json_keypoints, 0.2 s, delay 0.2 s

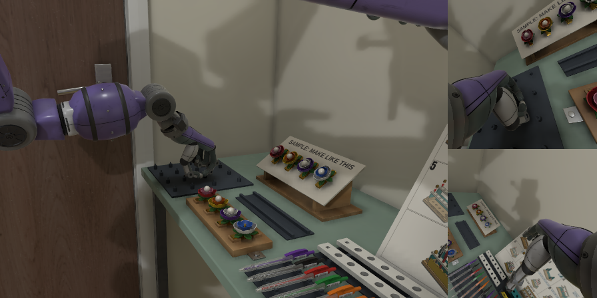R 493 -163 372, 0 0 -100, 95 30 0, 96, tips 15 -12 123, 21 106 124, 4 106 125, -13 107 122. L 513 335 12, 0 0 -100, -99 -15 0, 1, tips 18 -34 106, 19 -56 108, 6 -44 68, -10 -40 60. Base. Camera 83 -458 339, 51 82 -27, 85 -53 1
{"right": {"points": [493.3, -162.6, 491.8, 438.0, -180.4, 371.9, 548.5, -145.3, 371.8], "thumb": [15.0, -12.0, 123.1], "index": [21.1, 105.7, 124.2], "middle": [4.0, 106.2, 125.3], "ring": [-12.5, 106.7, 121.6]}, "left": {"points": [513.0, 335.2, 131.9, 502.3, 333.1, 11.9, 523.3, 336.2, 11.9], "thumb": [17.9, -34.0, 106.2], "index": [19.2, -56.4, 107.8], "middle": [6.2, -44.2, 68.1], "ring": [-9.8, -40.5, 59.9]}, "base": [0.0, 0.0, 0.000]}

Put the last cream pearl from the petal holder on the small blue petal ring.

{"right": {"points": [493.0, -162.9, 491.9, 437.7, -180.6, 371.9, 548.3, -145.6, 371.8], "thumb": [14.9, -11.9, 123.1]}, "left": {"points": [501.0, 284.0, 166.8, 491.1, 282.6, 46.8, 511.0, 284.5, 46.8], "thumb": [18.5, -36.9, 104.2], "index": [19.7, -52.4, 105.8], "middle": [6.2, -44.2, 64.6], "ring": [-9.8, -41.0, 57.8]}, "base": [0.0, 0.1, 0.000]}
